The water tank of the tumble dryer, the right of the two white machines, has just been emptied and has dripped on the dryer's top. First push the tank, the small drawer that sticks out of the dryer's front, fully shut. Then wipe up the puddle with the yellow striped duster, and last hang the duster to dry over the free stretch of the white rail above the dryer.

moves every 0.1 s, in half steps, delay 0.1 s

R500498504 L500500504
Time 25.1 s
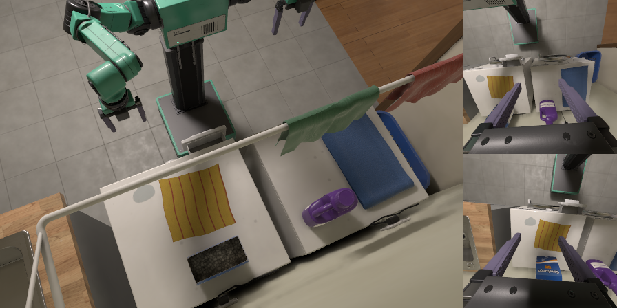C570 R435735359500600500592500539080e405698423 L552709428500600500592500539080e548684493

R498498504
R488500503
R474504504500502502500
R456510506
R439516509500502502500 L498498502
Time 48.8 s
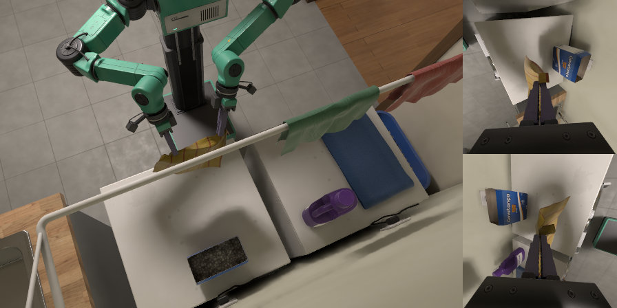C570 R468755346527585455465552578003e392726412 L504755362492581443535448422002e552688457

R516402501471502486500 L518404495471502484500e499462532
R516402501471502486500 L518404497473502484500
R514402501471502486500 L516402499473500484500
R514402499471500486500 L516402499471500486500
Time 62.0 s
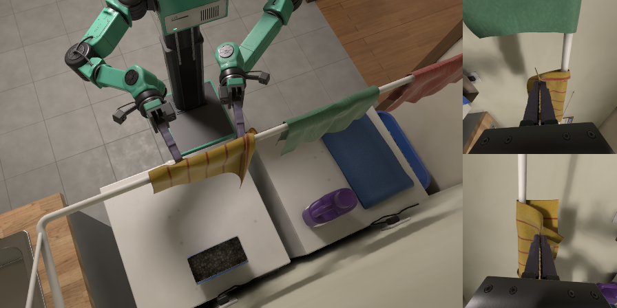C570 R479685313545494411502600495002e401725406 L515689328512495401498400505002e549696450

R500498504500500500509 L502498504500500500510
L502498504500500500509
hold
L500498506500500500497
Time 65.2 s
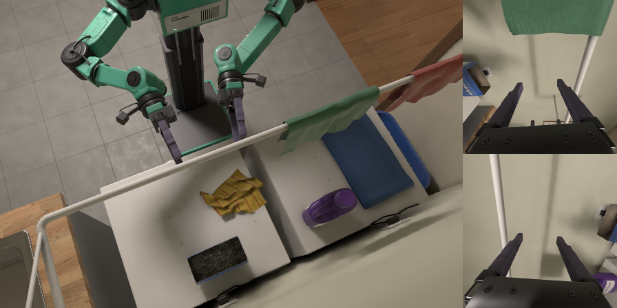C570 R477700318544511411497599511068e396726410 L514702333515509402511401492069e552696451

R493562541533502513497 L499548538526492526497
R495562539533502513500 L499550538526494526500
R495560539533504511496 L499550538526494526497e509494509
R495562537533502511500 L499552538526494526500e507494509
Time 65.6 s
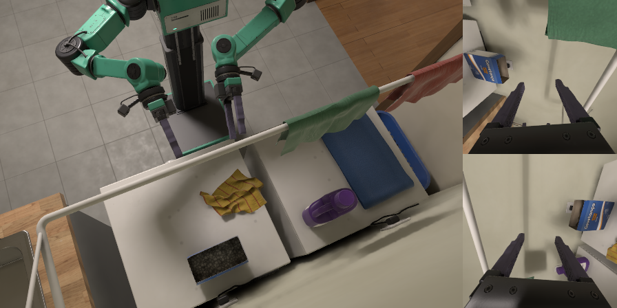C570 R475714327541536416489593535061e394724411 L514714341516531406530408475063e555695454

R495564535535502513500 L499552540528494524497
R499568532535500513500e509494493 L501560538530496522500
R502572528533500513500e511492491 L503568534530500522500
R504574522533500513500e517498489 L504574530532504519500
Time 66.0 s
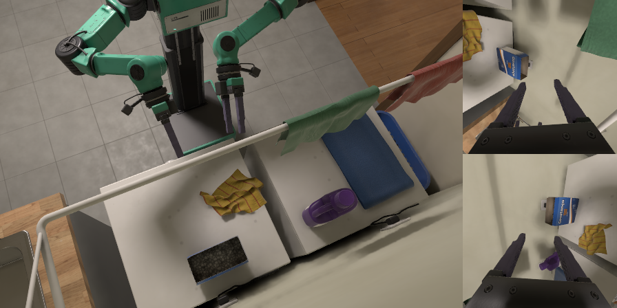C570 R475729333536560428481580557061e395723410 L513726349511552415546422458060e558696455

R503576518533498513500 L506578526532508517500
R505580516531498513500 L510582523531510515500
R507582513531498513500 L510586523531512513500
R507580513531498513500 L510584523531514513500
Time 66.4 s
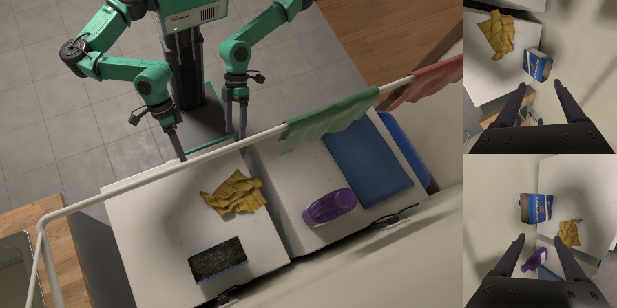C570 R475747336529579445473562574061e400725407 L515744354499571430552441439060e561702456

R505580514533498513500 L510584523533514513500
R505580514533498515500 L510584523533514513500e499528490
R505578514531498513500 L510584521531514513500e493528485
R505576514529498514500 L510582521531514513500
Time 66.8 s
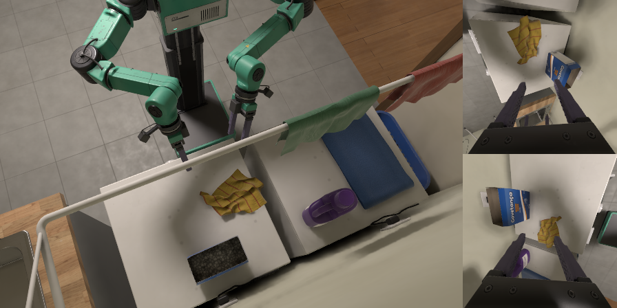C570 R477765339521592467466538586061e408727403 L517763358484585450550463421060e562708454

R505572514529498514500 L508578523529514512500
R505558512525498510500 L506564522525510510500
R503542512517498507500 L505546518519508506500
R501520510508500503500 L503524512510504503500
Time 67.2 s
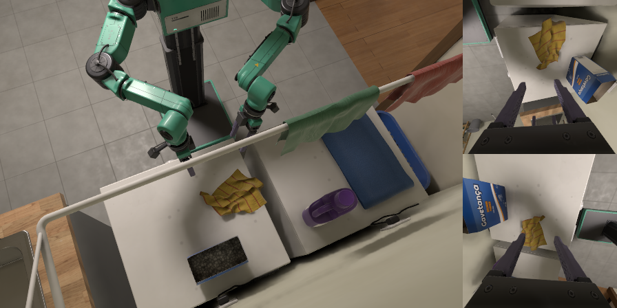C570 R478779340513598487463517591061e417730401 L518779362472591470544485412060e559716450

R499504506502500502500
hold
hold
hold
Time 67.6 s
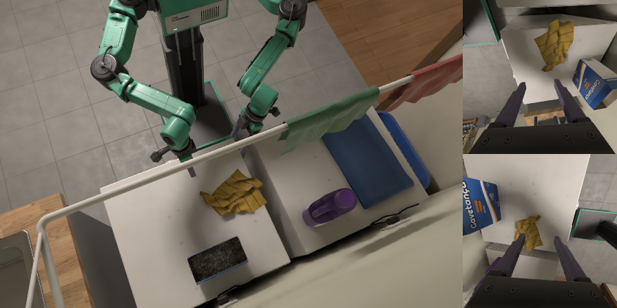C570 R478781341512599490462514592061e418730401 L518781363471592473544488411060e559717450

hold
R502498500
R500498500 L502498500
R500498502
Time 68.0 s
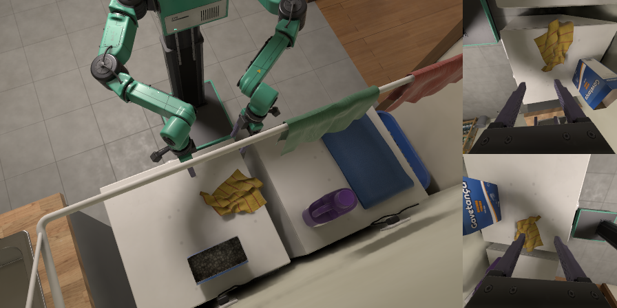C570 R478781341512599490462514592061e419730401 L519781362471592473544487411060e559717450

L500498504
hold
hold
R500502504 L500502504
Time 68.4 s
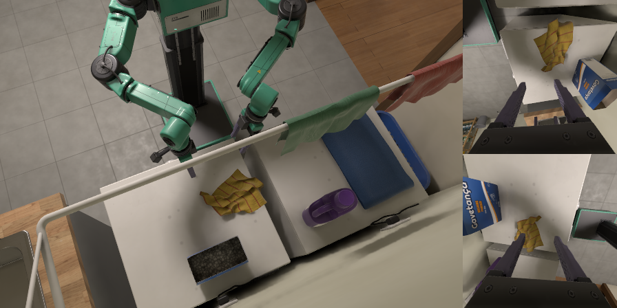C570 R478781341512599490462514592061e419730401 L519781362471592473544487411060e559717450

R500510504e504508500 L500510504e496512496
R500524504e504522498 L500524504e496526498
R500536502e506538498 L500536502e496540498
R498544502e506548500 L500544502e496550496
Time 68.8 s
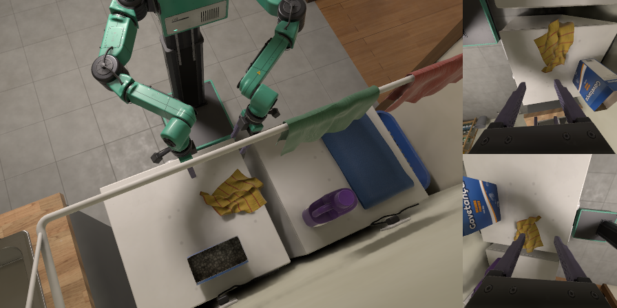C570 R478786341512599490462514592061e419735401 L519786362471592473544487411060e559722450

R500552502e504548500 L500552502e498550496
R500552504e504546500 L500552504e498548496
R500540504e504542500 L500540504e498544498
R500536504e506542500 L500538504e498544498
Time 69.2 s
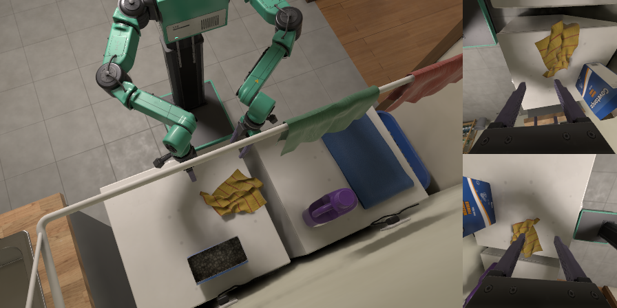C570 R478797341512599490462514592061e418745401 L519797362471592473544488411060e559732450

R500536504e506538500 L500536504e498542498
R500532504e506534500 L500530504e496536498
R500532502e506534498 L500532502e496536498
R500536502e506540500 L500538502e496542498
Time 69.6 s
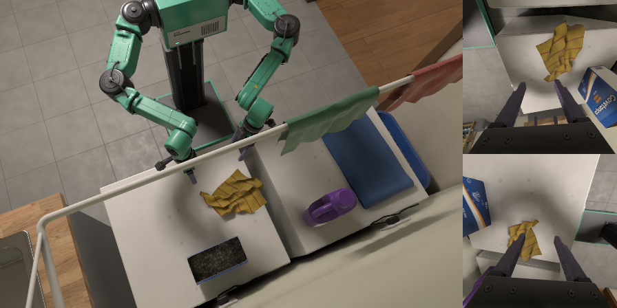C570 R478805341512599490462514592061e419753401 L519805362471592473544487411060e559740450

R498536502e504540500 L500536504e498542498
R500538504e504540500 L500538504e498542498
R500538504e506542500 L500538504e496542498
R500536504e506540500 L500536502e496540496
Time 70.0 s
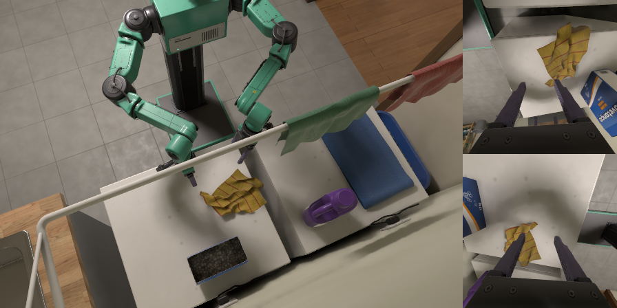C570 R478814341512599490462514592061e419762401 L519814362471592473544487411060e559749450

R500526502e506532500 L500528502e496534498
R500514504e506524498 L498516504e498526498
R500504504
hold
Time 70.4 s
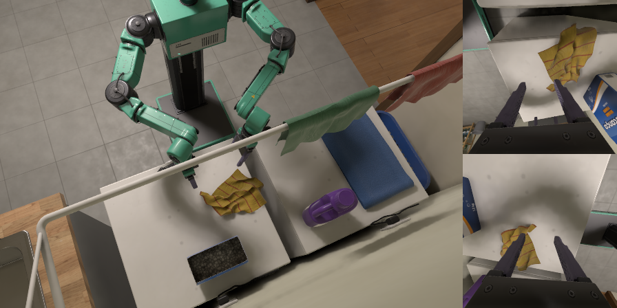C570 R478819341512599490462514592061e419767401 L519819362471592473544487411060e559754450

L500498504
hold
hold
R512522495496500498484 L503528490496500498481
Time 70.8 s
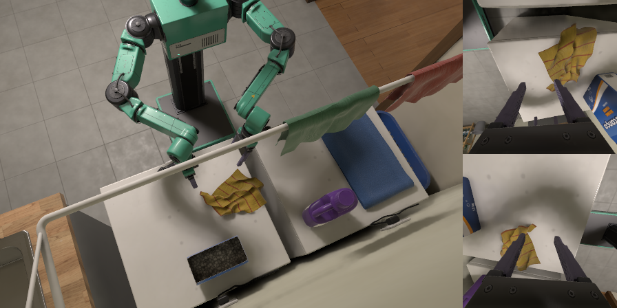C570 R478819341512599490462514592061e419767401 L519819362471592473544487411060e559754450

R523548486494500497461 L508560475494498499460
R532566479492502497500 L511580467492496499465
R538574477490502495473 L511586463490496497480
R536572479490500495500 L510574471492498497500
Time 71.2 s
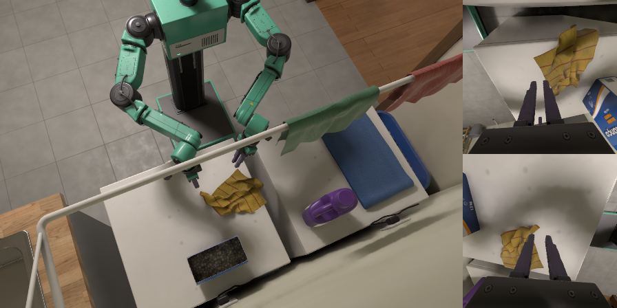C570 R483830337514598485463519591008e425772401 L520832356473591469545483412000e553763446

R531562481490500497495 L507556483494498497500
R521544488492500497500 L503538492
R512532495 L500528498
R506524498496500498500 L500524502
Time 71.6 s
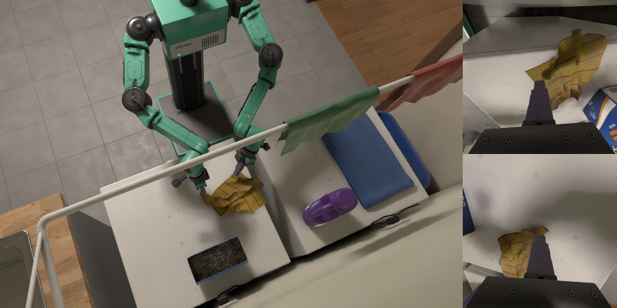C570 R489842333516597480464525590000e431777402 L522844352475590466545480413000e548770444

R504522498 L500522504
R502520498 L500512504
R502518500
R500512500
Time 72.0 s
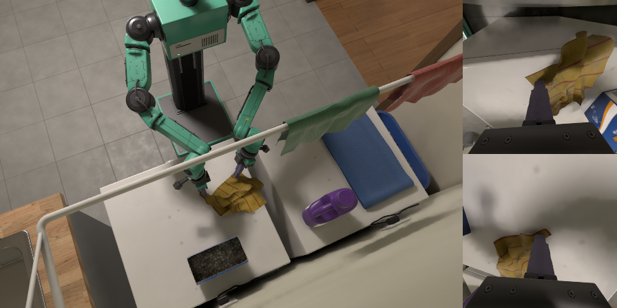C570 R490848332517596479464526590000e433779402 L522847352475590465545479413000e547771444

hold
hold
R479506514502500502500 L487506513e506492501
R458508526504500502500 L474506526504502502500
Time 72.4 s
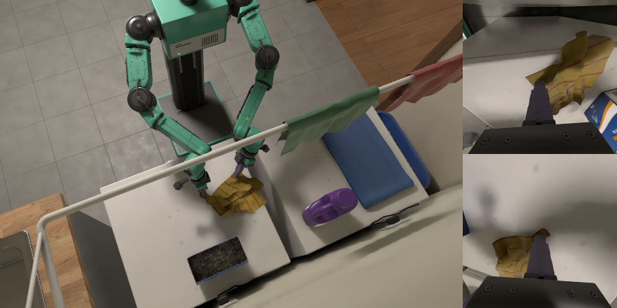C570 R490848332517596478464526589000e431779402 L521847352475590465545479414000e548770444

R444508531506500501500e440498501 L467506533
R441508533508500503500 L463506533506502501500
R443508533508500503500 L465506533506502501500
R445508533508500503500 L467506533506502501500
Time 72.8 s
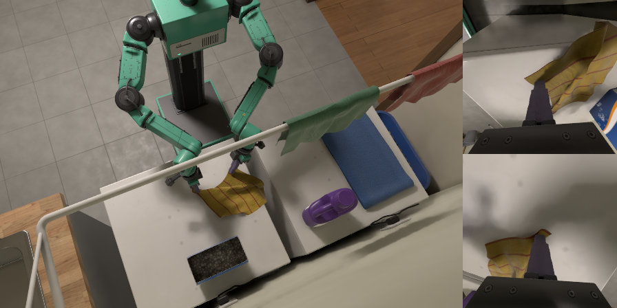C570 R479848338515597482463523590000e418778403 L515847358474591467545481413000e551768446

R445508533506500503500 L467506533
R443508533506500503500 L467506533504502502500
R443508533508500503500 L465506533506502501500
R443508533508500503500 L465506533506502501500e498494496
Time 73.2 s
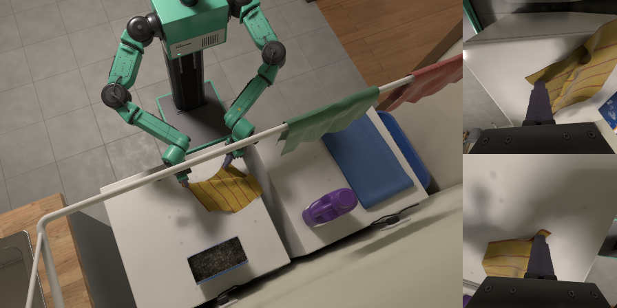C570 R468848344514598485463519591000e407777406 L508847364473591469544483412000e553767447

R443508533508500503500 L466506531506502501500e498490498
R445508533 L467506533506502503500
R448508530506500503500 L467506533
R454508528506500503500 L472506528504502502500
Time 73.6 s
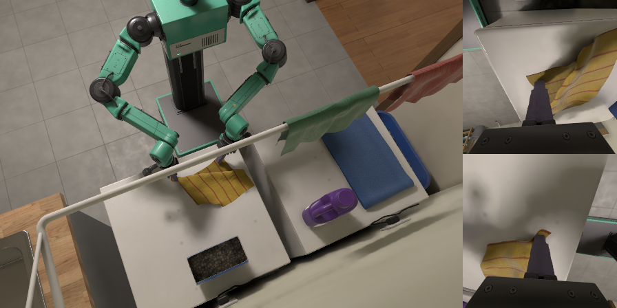C570 R457848350512599488463515591000e398775411 L502847370471592472543487411000e554766447

R471508518 L484506519
R487508509 L493506511
hold
hold
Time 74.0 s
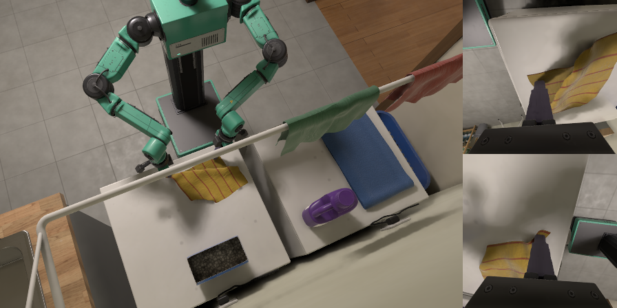C570 R452848353512599490462514592000e395775412 L499847372470592473542488410000e554765447

R498482504504500502510 L496484504504500500510
R504458504506500503540 L496460504506502501540
R518434502510498503538 L494438500508504503540
R531428505514498505527 L494430500512506505540
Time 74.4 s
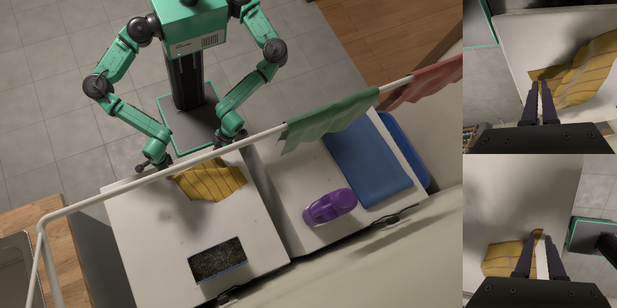C570 R453843352510599494462510592044e397773410 L498842372469592477542491409036e554762447

R528438504513500507500 L494440502512506505524
R522456504510500505500 L494456502510504505500
R512476503 L496476502
L498492502
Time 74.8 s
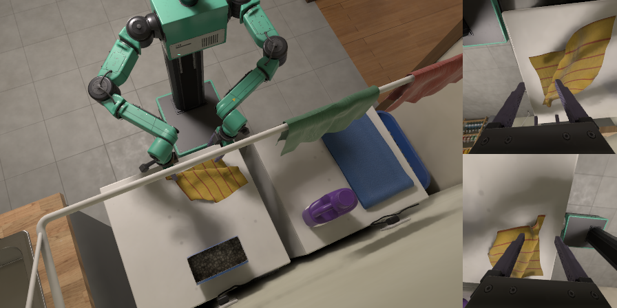C570 R458831353507600502461500592064e403771406 L497831372465593485539500408064e552760445

hold
hold
hold
hold
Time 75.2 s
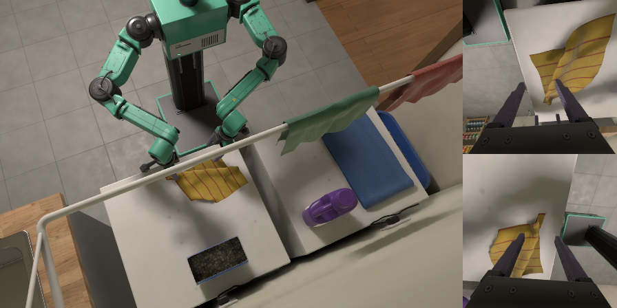C570 R458831353507600502461500592064e403771406 L496831372465593485539500408064e552760445

R529504492494500499487 L496526494500500500477e483510493
R558512479488500495468 L487550489500500500460e466524483
R582518471483502493500e549508482 L487558487500500500460
R594520466481502494460e559508483 L489552489500500500471
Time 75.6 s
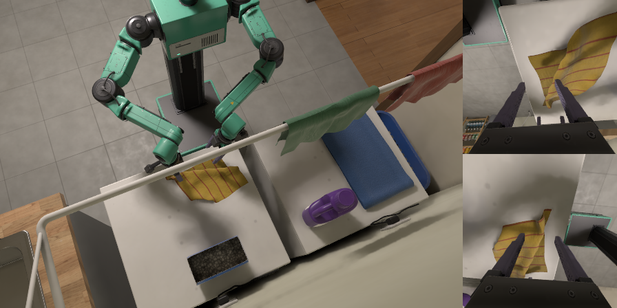C570 R466833350509600497462506592043e410772404 L494838370465593486538500408034e547764443

R597516464479502492481 L494538495
R594520468479502492481 L498528500
R580520473481500492500 L500522504
R560520479485500493500 L500520504
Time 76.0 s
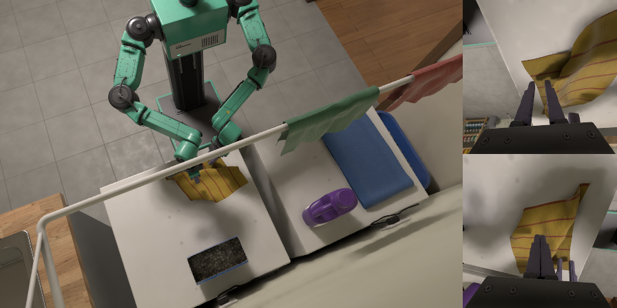C570 R487838342514598483463521591000e423775402 L493846368465593486538501408020e543768442

R537522485490500497500 L500512504
R519524490494500499500
R511526491
R507526491
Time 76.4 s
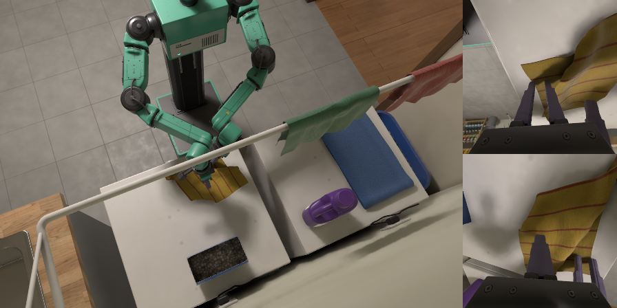C570 R494843339516596478464527589000e430778402 L493848368465593485538500408020e543769442

R503528494
R501526494498502498500
R501514488494502497500
R496506480492500497500
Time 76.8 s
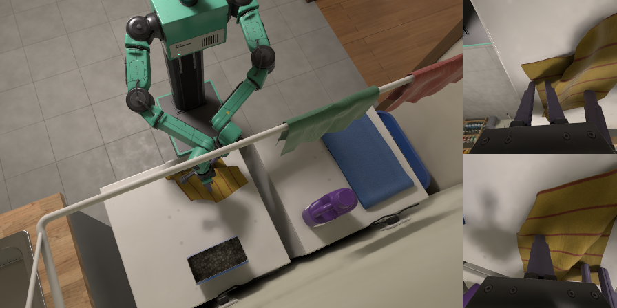C570 R495848337517596476465528589000e432780402 L493848368465593485538500408020e543769442

R493504468488500495500
R495504460483502493500
R494504454481502494500
R492504452481502494500
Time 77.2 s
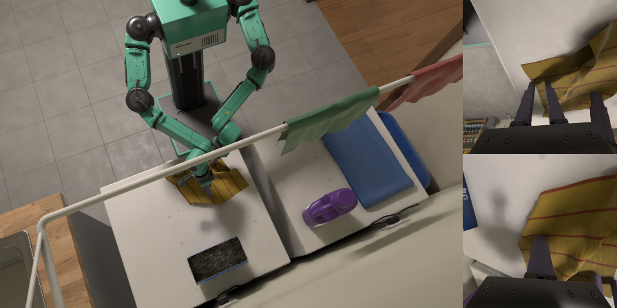C570 R495847329521592467467539586000e432781403 L493848368465593485538500408020e543769442

R492504454481502492500
R492504456481502492500
R493504460483502493500
R495504464486500495500
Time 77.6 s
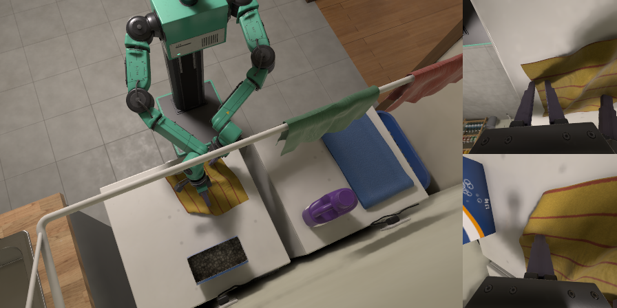C570 R493847319526585454470552580000e432782403 L493848368465593485538500408020e543769442

R496504472490500495500
R497506482492502497500
R497506490
hold
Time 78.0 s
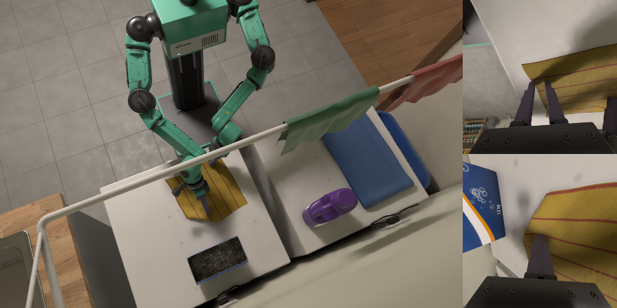C570 R493847314528581448472559576000e433783404 L493848368465593485538500408020e543769442

hold
hold
R489478511504498502510 L500500504
R480456524508498503514 L500492504
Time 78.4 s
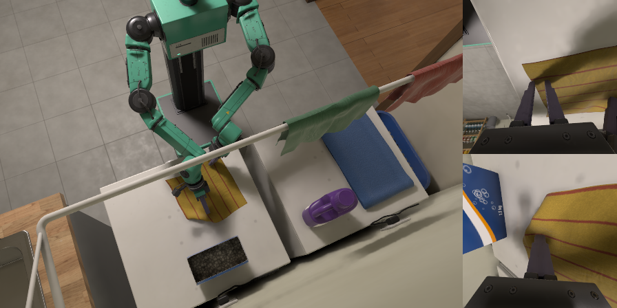C570 R493847314528581448472558576000e431783404 L493848368465593485538500408020e543769442

R463462539517496509500 L500486504
R446482555527492514512e461470493 L502482504498498500509
R439494563533490515500 L506488505498496500500
R439500565533490515511 L510494503500494500517
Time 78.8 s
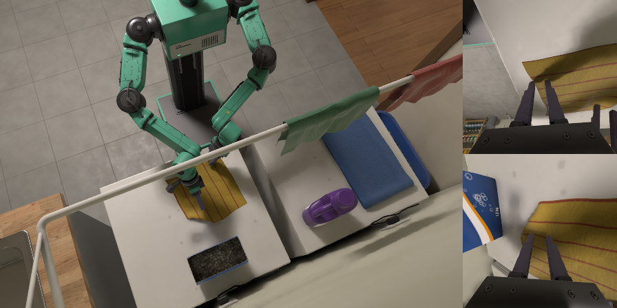C570 R484841322523589462465545582026e421777402 L494845368465593485539500408027e545767443

R441502563533490515500 L512498501500492500500
R439500561534490517511 L512498501500492500507
R439498561534490517500 L512498503500494500500
R443498559531492515506 L512498505500494500508
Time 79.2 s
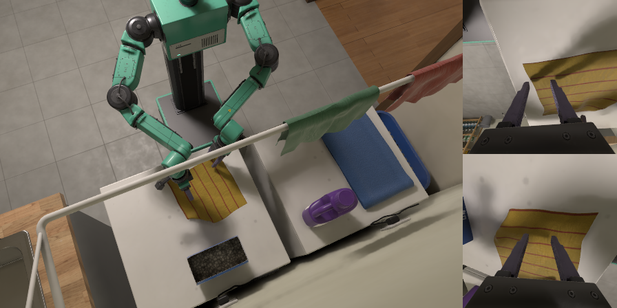C570 R470842335514598485455520587048e415775403 L496845368466593483544500410044e547767443

R456504548525494512500 L512498505500492500500
R469510535519494508500 L510500503500492500500
R482518524510496505500 L508506501
R491522513504498504500 L506510501500498500500
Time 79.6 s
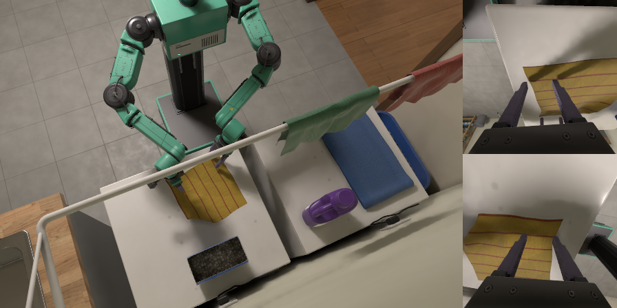C570 R462844343507600502450502587054e414775403 L498845368467593482549500413052e548767444

R497524506 L502514504
R500522504 L500514504
R500512504 L500508504
hold
